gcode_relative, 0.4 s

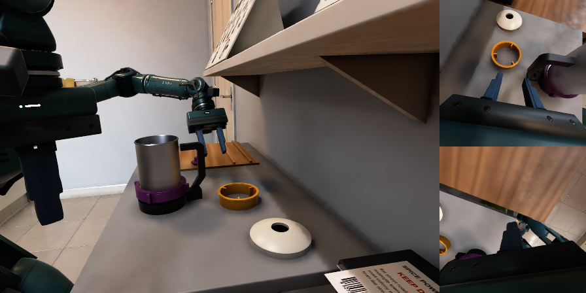R 329 -289 167, 0 0 -100, -82 -57 1, 0. L 553 109 109, 10 -64 -76, -99 -10 -5, 42. Base. Camera 470 -549 286, 14 96 -25, 99 -16 -4

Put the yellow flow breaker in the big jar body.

T2 G91 G1 X61.7 Y-9.1 Z-30.6 A4.1 B-0.3 C-4.2 S56.0
